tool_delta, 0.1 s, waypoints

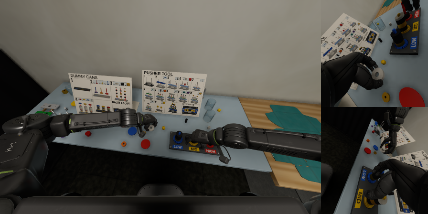R 166 525 194, 0 100 1, -89 -1 46, 51, tips 12 7 104, 20 71 105, 5 71 105, -9 34 54, -18 33 48. L -55 550 306, 0 100 0, -74 0 -68, 31, tips 13 -17 104, 20 -60 106, 5 -60 105, -9 -35 47, -18 -35 43. Base. Head 0 50. Camera 653, 0 77 64, 100 0 0

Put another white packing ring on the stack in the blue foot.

R512476516501500500501t500500500i500500500m500500500r500500500l500500502 L557461485501500500486t501485497i499508498m500505498r500501500l500500500 B500500500 E501500
